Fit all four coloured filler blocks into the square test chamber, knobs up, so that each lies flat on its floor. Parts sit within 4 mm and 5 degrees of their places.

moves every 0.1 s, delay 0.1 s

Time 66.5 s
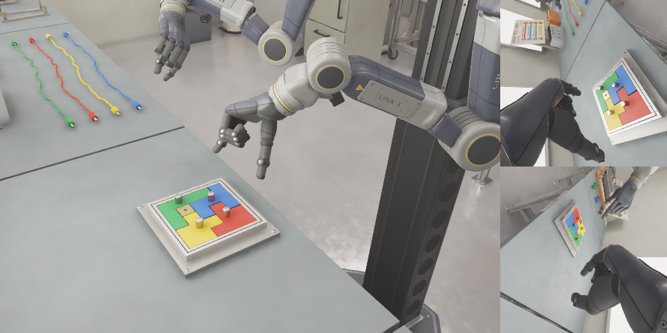C533 R448608520452581467554498416020t515523624i515571626m506544574r490540566l479539559e519595535 L495612431464586464569498427072t515513623i515394624m507457574r490459566l479461559e597600430

L501500500
hold
hold
hold
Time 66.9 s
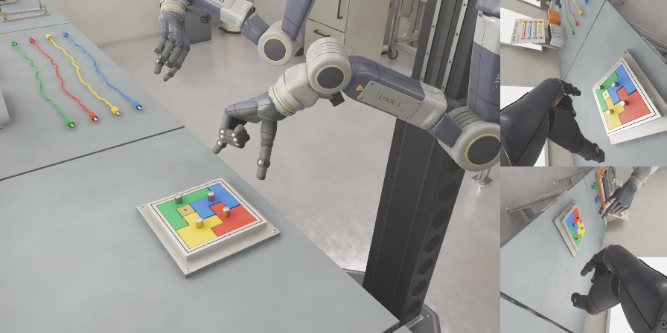C533 R448608520452581467554498416020t515523624i515571626m506544574r490540566l479539559e519595535 L495612431465586464569498428072t515513623i515394624m507457574r490459566l479461559e597600430

hold
hold
hold
hold
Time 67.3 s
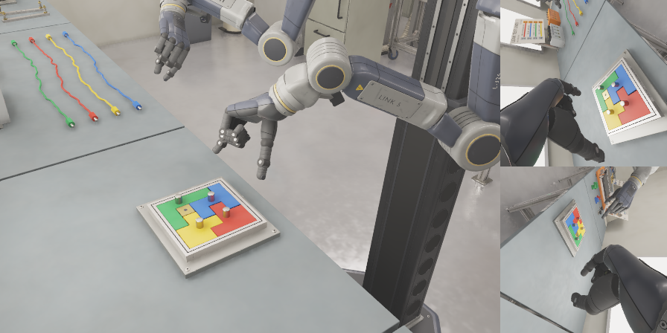C533 R448608520452581467554498416020t515523624i515571626m506544574r490540566l479539559e519595535 L495612431465586464569498428072t515513623i515394624m507457574r490459566l479461559e597600430

hold
hold
hold
hold
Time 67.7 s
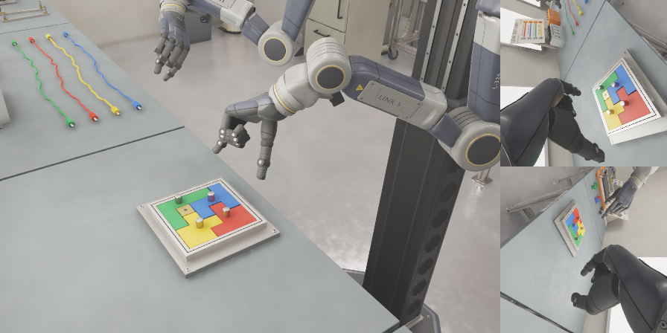C533 R448608520452581467554498416020t515523624i515571626m506544574r490540566l479539559e519595535 L495612431465586464569498428072t515513623i515394624m507457574r490459566l479461559e597600430

done
